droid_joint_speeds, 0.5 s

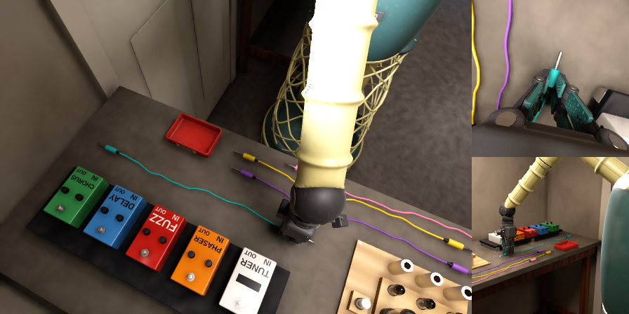R joints 130 -10 14 90 -7 -40 -66, 800 -6 882, 0 0 -100, 100 -4 0, 13. Torso joints 605. Camera 1002 -72 1575, -42 -17 -89, -39 92 1

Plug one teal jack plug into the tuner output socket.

[0.06, -0.01, -0.03, 0.02, 0.07, -0.03, 0.13, 1.00, 0.000]
